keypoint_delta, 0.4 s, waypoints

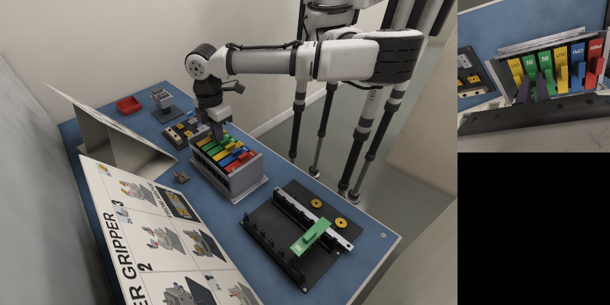R -82 418 512, 0 100 0, 61 0 -79, 11. Base. Camera 535, -8 68 73, 99 12 0

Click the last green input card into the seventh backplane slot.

R501498501490500509507500487 B499500500
